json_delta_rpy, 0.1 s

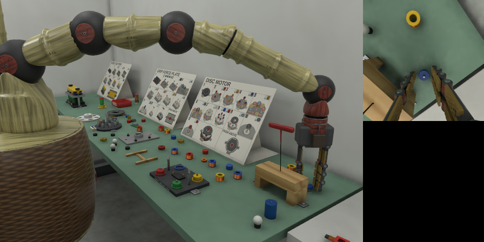R 770 -383 27, 0 -1 -100, 86 -51 1, 39. Base. Camera 98 -934 449, 40 87 -28, 91 -42 -1

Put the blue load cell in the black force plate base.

{"arm": {"position": {"x": 0.2, "y": 0.5, "z": 0.1}, "grip": 0.00}}
